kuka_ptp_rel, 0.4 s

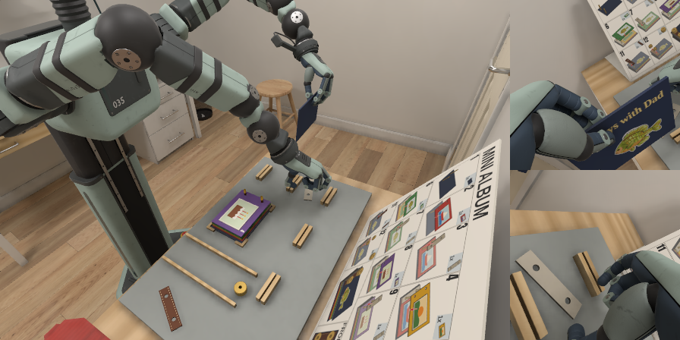R joints 116 -13 34 82 29 5 -2, 575 43 43, 0 0 -100, 98 21 0, 33, tips 13 7 93, 13 69 93, 5 37 62, -8 34 56. L joints 136 55 42 108 30 -11 -34, 535 207 192, -7 -42 -91, -99 16 0, 0, tips 13 -34 104, 19 -45 105, 4 -45 105, -10 -44 102. Torso joints 752. Base. Camera 709 -464 534, -37 68 -63, 91 42 -8

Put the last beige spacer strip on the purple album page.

R: PTP_REL {A1 -2.78, A2 -0.33, A3 -0.78, A4 -1.12, A5 -0.38, A6 1.72, A7 -0.42}
R: GRIP(21.5)
R: SET_thumb({thumb_x 0.6, thumb_y 3.6, thumb_z -0.2})
R: SET_index({index_x 0.3, index_y -4.6, index_z 0.0})
L: PTP_REL {A1 0.05, A2 -0.01, A3 0.01, A4 0.00, A5 0.04, A6 -0.03, A7 0.03}
